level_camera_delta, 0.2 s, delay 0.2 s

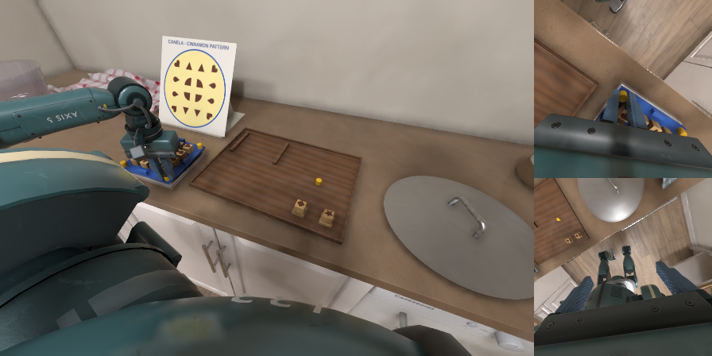R 288 -18 70, 0 100 0, 80 0 -60, 110. L -266 382 404, 0 100 0, -100 0 -2, 15. Base. Head 37 44. Camera 1343, 0 70 72, 100 0 0

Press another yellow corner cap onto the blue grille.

R500500499 L500498500500500500515 B500500500
